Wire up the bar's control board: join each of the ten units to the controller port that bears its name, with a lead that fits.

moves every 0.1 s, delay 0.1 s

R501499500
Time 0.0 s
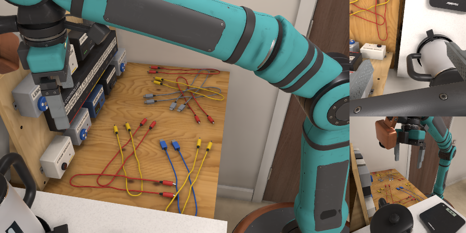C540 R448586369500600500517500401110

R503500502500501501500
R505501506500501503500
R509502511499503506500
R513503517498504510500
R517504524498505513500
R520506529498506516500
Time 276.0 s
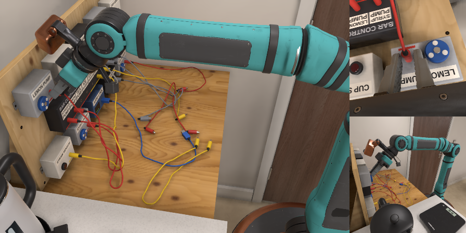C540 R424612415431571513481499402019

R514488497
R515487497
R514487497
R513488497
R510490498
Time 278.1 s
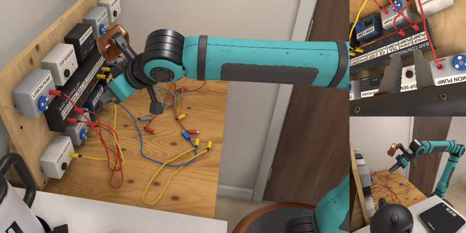C540 R456617416436567537449499414019

R538524513501523501500
R537524514501523501500
R536523514501523501500
R536524514502524501500
R536524514502524501500
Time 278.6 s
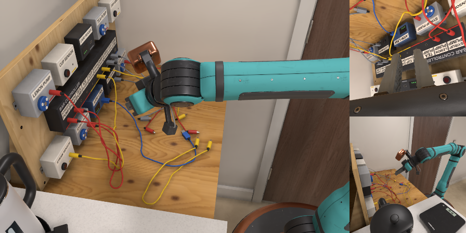C540 R470627420448565556426499433019

R537524514502524500500
R537524514502523500500
R537524513502523500500
R537524513502523500500
R538524513502524500500
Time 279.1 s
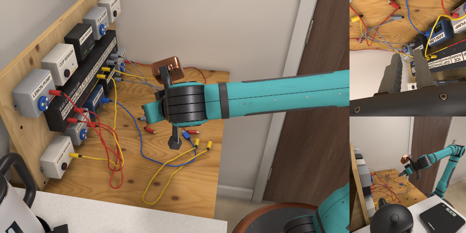C540 R484636426467562571409499459019

R538524512502524500500
R539528511502524500500
R539532509501524499500
R541540507501523499500
R541545505501523499500
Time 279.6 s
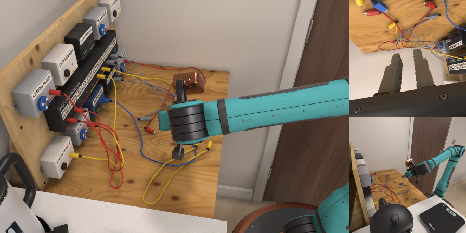C540 R498646430490560579401498488019

R538548505501520499500
R532548506500517499500
R523543508500512499500
R514538509
R508530509
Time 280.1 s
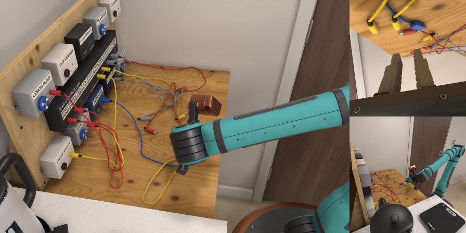C540 R511664432510559580401499513019

R505523508
R503513505
hold
hold
hold
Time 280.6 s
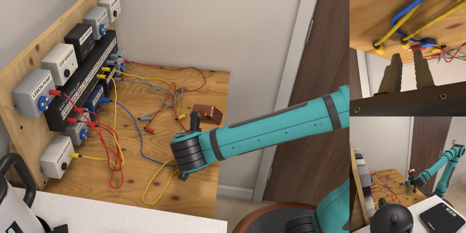C540 R513673435513559580401499516019

hold
R501500501
R501501501500501500500
R502502503
R502503503
R503505505500502500500
R503506505
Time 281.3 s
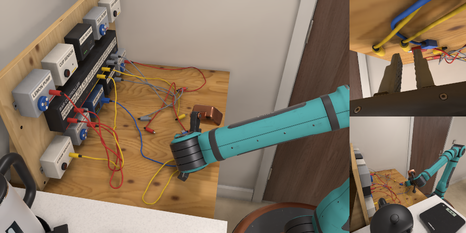C540 R514674436513559579401499517019

R504506504499502500500
R506504503
R507503501
R508502500500501500500
R506503500
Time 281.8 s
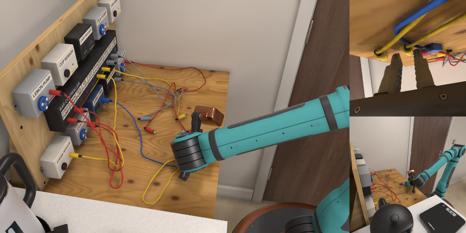C540 R515676437515560579402500519019

R504503500
R502503500
R501502500
R501501500
hold
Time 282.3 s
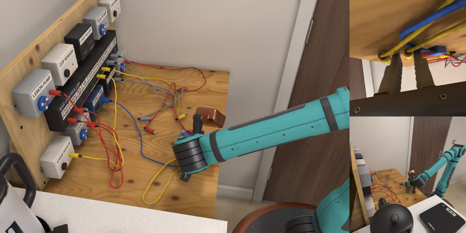C540 R516677437515560579402500519019

R501500500500500500481
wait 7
R501500500
hold
hold
R501495500
R501489500
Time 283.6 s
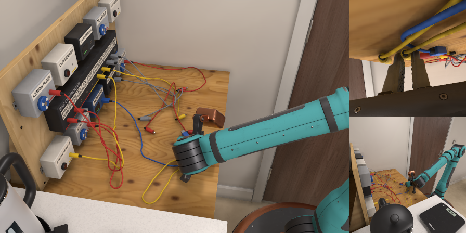C540 R516678437515559579402500519012

R501480500
R501472501
R499464501500498500500
R496459503500496500500
R491460505500491500500
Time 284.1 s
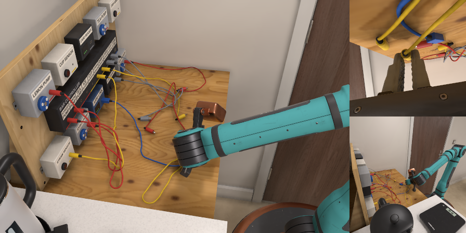C540 R516671437515560579402500519012

R485463507501486501500
R480471509501482501500
R476477511501479501500
R475482512500477500500
R474484512500476500500
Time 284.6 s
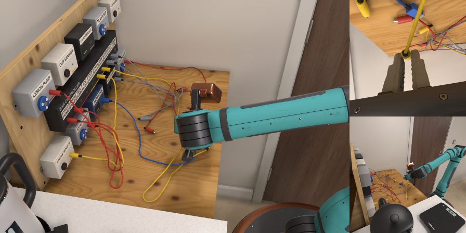C540 R510658440502560580400500502012

R475484511500476501500
R475484511500476501500
R475485510500476501500
R474486510500477501500
R474487511500477501500
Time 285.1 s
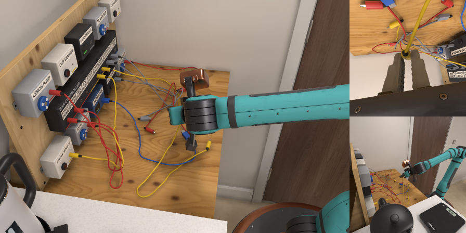C540 R500652444478560577404500472012

R474487511500477501500
R473487512500476501500
R472487513500476501500
R470488514500477501500
R470490515500478501500
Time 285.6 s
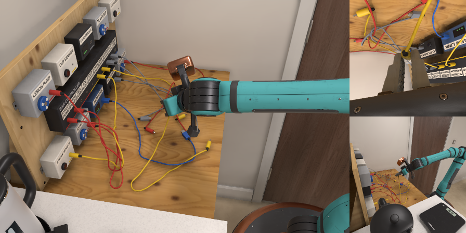C540 R490648449456561566417500444012

R471491514500479501500
R473491514500480501500
R476492513501482501500
R478492512501484501500
R480493511500485501500
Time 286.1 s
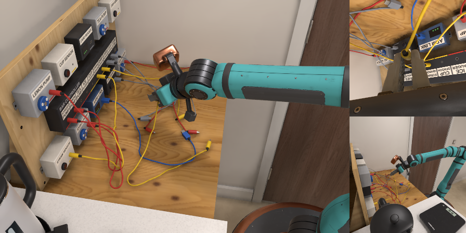C540 R479645454439561551435500424012

R481493510500486501500
R481494510500486501500
R480494510500485501500
R479493511500484501500
R476493512500484501500
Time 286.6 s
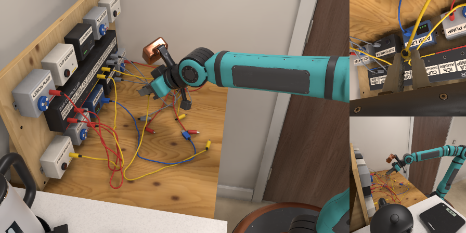C540 R471643458430560539451499413012

R471494513500483501500
R466495514500482501500
R461499514500484501500
R458502513500487501500
R458505512501491501500
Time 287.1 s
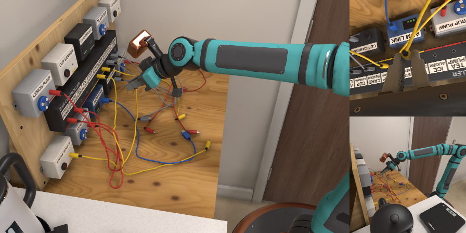C540 R459641463423560522472499404012

R460505510500494500500
R465503508500496500500
R471502506
R478500504
R484499502
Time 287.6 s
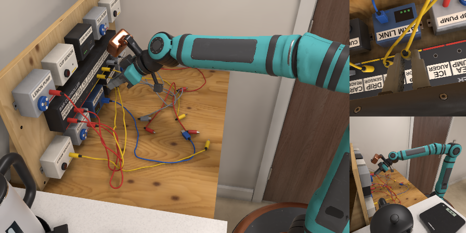C540 R444643468422560515480499402012

R490499501
R495499500501500501500
hold
hold
hold
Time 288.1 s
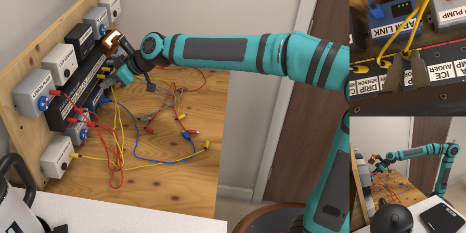C540 R439644468421560515481499402012

hold
hold
R501498499
R501497498
hold
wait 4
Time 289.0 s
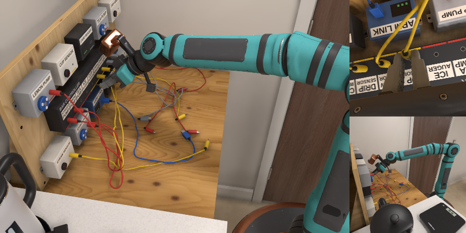C540 R439643468421560515481499402012

R500498500
R498498500
R497497500
R496497500
R496497500500499500500
R497497500
R498497500
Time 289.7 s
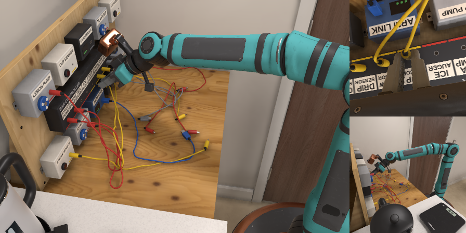C540 R438643468421560515481499402012

hold
hold
hold
R500498499
hold
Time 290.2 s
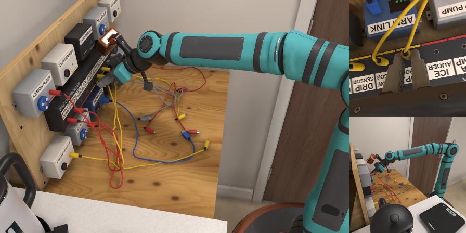C540 R437642469421560515481499402012

R499499499
R498499499
R498499500
R497498500
R498498500
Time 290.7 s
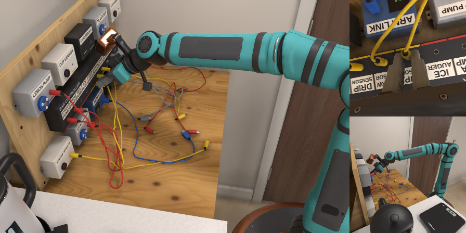C540 R436643468421560515481499402012

R498498500
R498498500
hold
hold
hold
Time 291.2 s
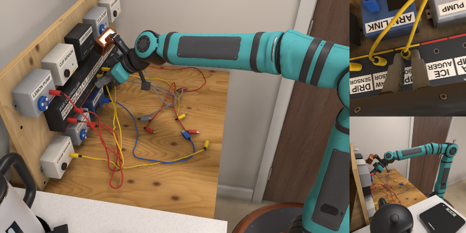C540 R435642469421560514482499402012

R499498500
hold
R498499500
R497499500
R496499500
R495498500
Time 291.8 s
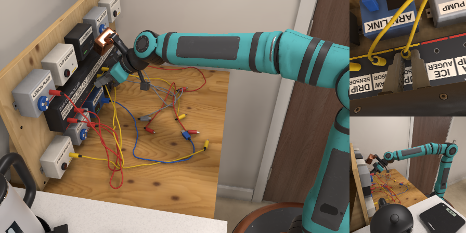C540 R434642469421560514482499402012

R495498501
R494498501
R494499501
R494499501
hold
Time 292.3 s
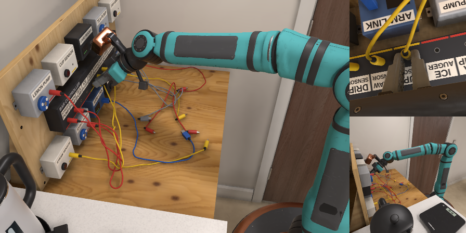C540 R433642469422561514482499402012

R496499500
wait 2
R496499501
hold
R495499501
hold
R494499501
hold
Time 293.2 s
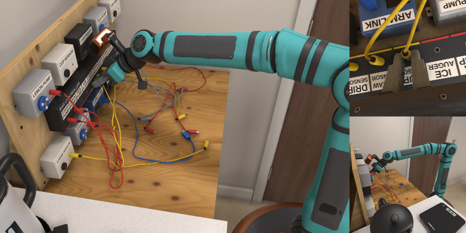C540 R433642469422561514482499402012

hold
R495499501
R496499501
R498499500
R499499500
R500499500
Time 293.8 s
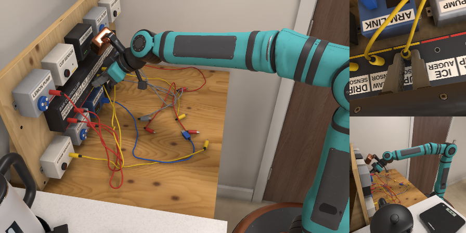C540 R433642469422561514482499402012

R501499500
R502499500
hold
hold
R502499500500501500514
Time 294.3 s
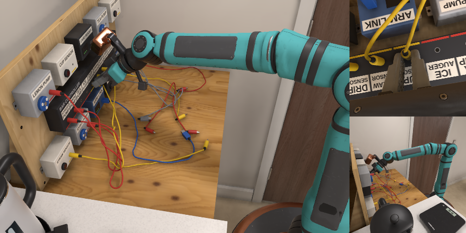C540 R433643469421560514482499402012

R502499499500501500511
hold
R502498499
hold
R503497499
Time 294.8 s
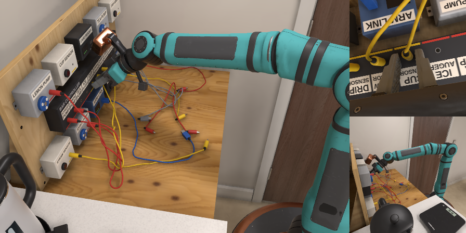C540 R433643469421560515481499402023

R504496499
R507493498
R510491497
R513489497
R515488497
R514488497
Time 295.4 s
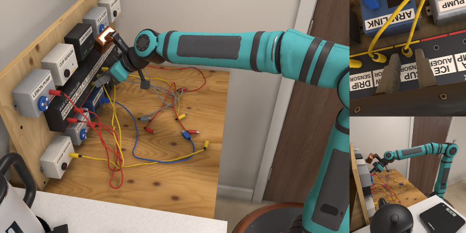C540 R435641469421560515481499402023

R513489498
R511491498
R509492498
R506494498
hold
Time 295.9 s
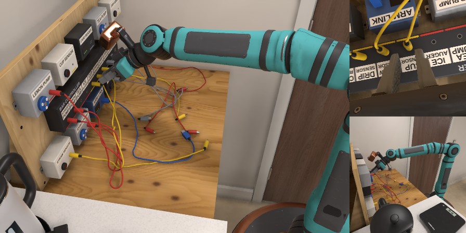C540 R440637468421560515481499402023

hold
hold
R505498499500502498500
R509497499499504497500
R515496499499507495500
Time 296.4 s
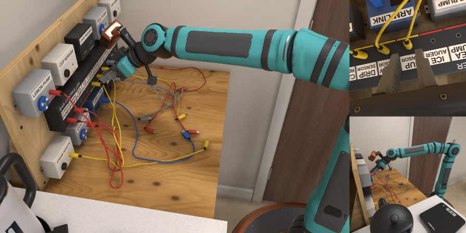C540 R441637468422560515480499402023

R520495499498510493500
R526495498497513490500
R530494498497516488500
R534494497496518488500
R535493497495519487500
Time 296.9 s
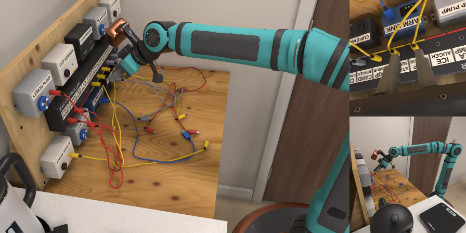C540 R449635467432569524466499406023

R535494497495519488500
R534493497494519488500
R530495498494520489500
R525497499494520490500
R519500500494521492500
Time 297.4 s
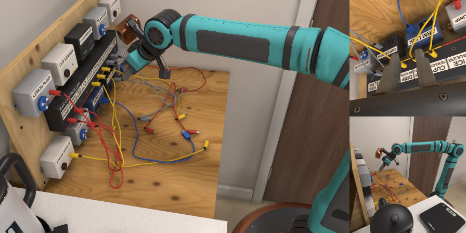C540 R461634466450580533443499418023

R515502500495521493500
R512503501495522494500
R511504501495522494500
R510504501495522495500
R510503500494522495500
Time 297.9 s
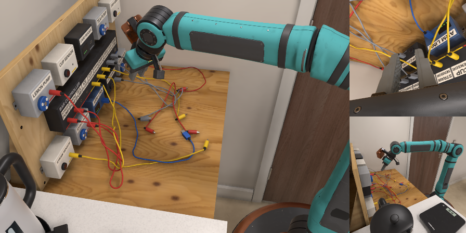C540 R467635467468587538422499437023

R510503500494522496500
R510503500494522496500
R509504500494522496500
R509503499493522497500
R509504499493522497500
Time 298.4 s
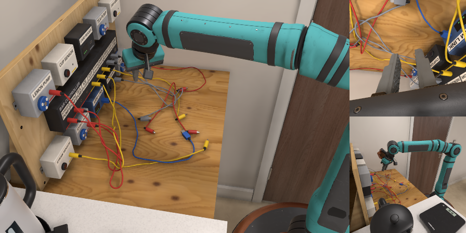C540 R470637467484591538407500462023

R509504498493522498500
R509504498493521498500
R509503498493521498500
R509503498493522499500
R509504499493522499500
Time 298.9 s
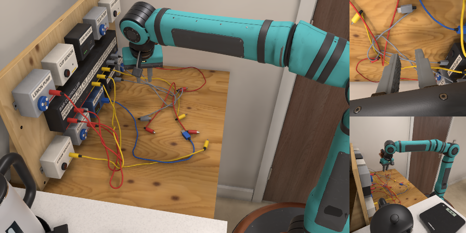C540 R473639466496595532401500490023

R508504498493522500500
R508503498493522500500
R508503498493522501500
R508503498493522501500
R507503498492521501500
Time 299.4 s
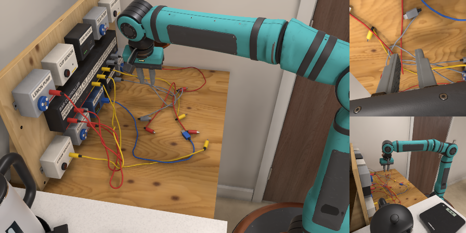C540 R476640466504597523402500519023

R507503498493521502500
R507503498493522502500
R506503497493522503500
R506503497493522503500
R506503497494522504500
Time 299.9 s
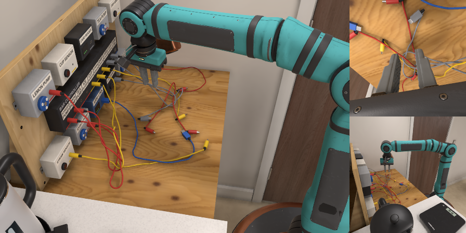C540 R478642465506599512412500547023

R506503498494522504500
R506503498494522504500
R505504498494522504500
R504506499495522505500
R503508500496522505500
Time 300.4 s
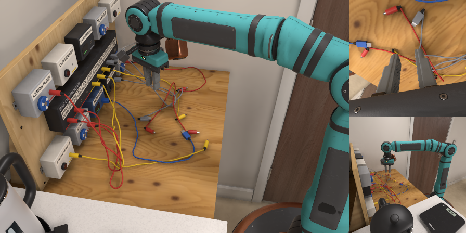C540 R479644465503600502429501570023

R501510500497522505500
R499513500497522504500
R497515501497522504500
R496517501498522504500
R496518501498522505500
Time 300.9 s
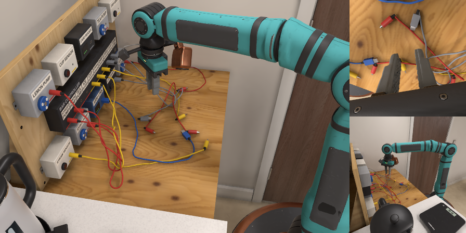C540 R479649465497600498452501588023

R495518501498522505500
R496518501498522505500
R495519502499523505500
R494520502499522505500
R490528501500519504500
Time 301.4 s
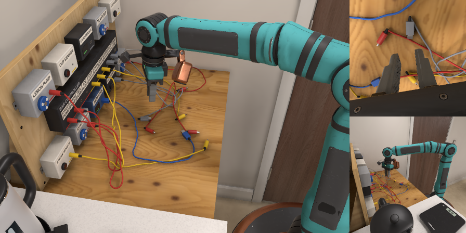C540 R476657466490600497480501598023

R486534501500515503500
R484537500500510502500
R485535499
R488528499
R492521499
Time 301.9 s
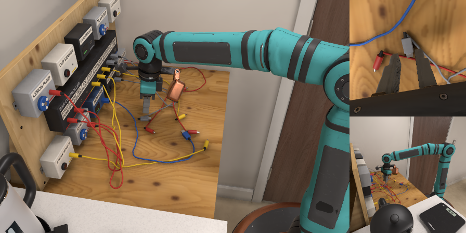C540 R471669466487599499497500600023

R495512499
R498506499
hold
hold
hold
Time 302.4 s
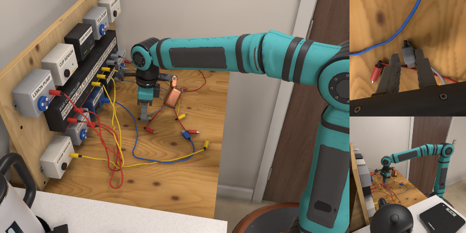C540 R469674466487599499497500600023

hold
R501499500
R501501500500501500500
R501504500
R501506499
R500507499500501501500
R500506499
R501505500500501501500
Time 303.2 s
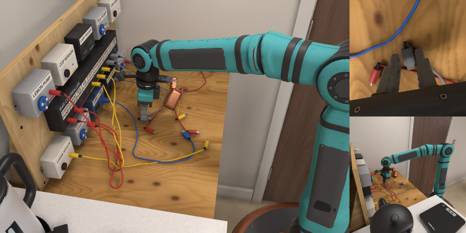C540 R469676466487599499498501600023

R501503500500501500500
hold
R501500499
hold
R501499499501500500477
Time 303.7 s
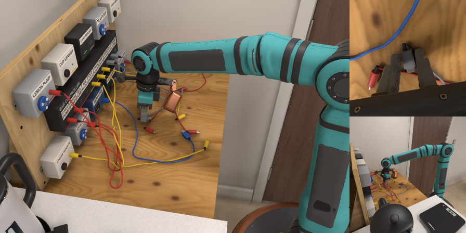C540 R469678467486599499499501600023

hold
hold
hold
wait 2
R501495499
R501490499
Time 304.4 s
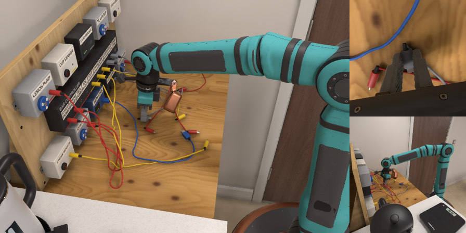C540 R469678466486599500499500600016

R501484499
R502478499
R503472500
R505468501500499500500
R508466502500497500500
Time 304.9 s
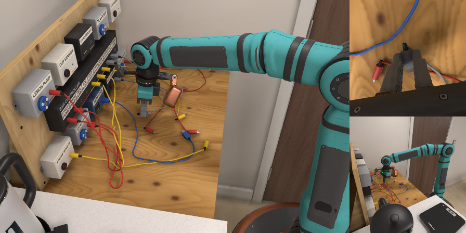C540 R469671466486599500499500600016

R511466503500496500500
R514467504499495500500
R515467505500495500500
R517467505500495500500
R517467504500495500500
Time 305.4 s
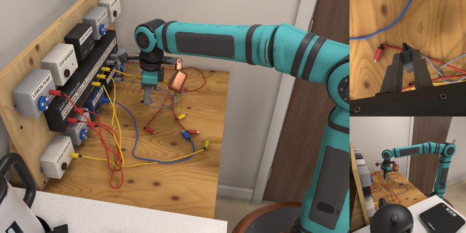C540 R473659468486599499494500600016

R517468504500495500500
R516471504500495500500
R514475503500495500500
R512478502
R510483501500497500500
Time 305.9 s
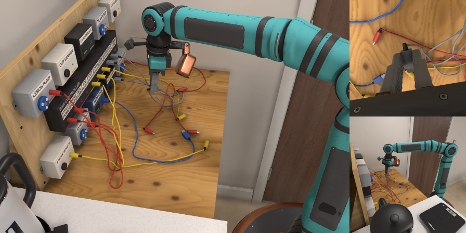C540 R479648470486599498487500599016

R508487501
R505491501
hold
hold
hold
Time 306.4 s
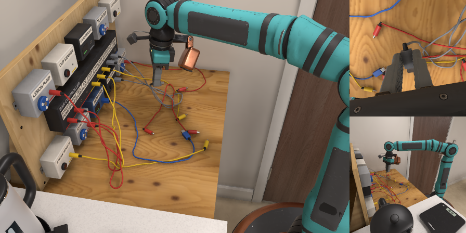C540 R481644470487599498485500599016

hold
R502499499500497500500
R502499498500494500500
R502499498500489500500
R502499497500485501500
R502499496500481501500
R503499496500478501500
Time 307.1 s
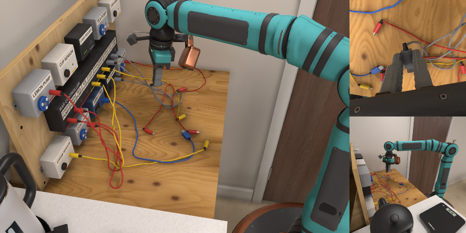C540 R481644470487599496476500597016

R503499495500475500500
R503499495500474500500
R503499495500474500500
R503499496500474500500
R503499496501474500500
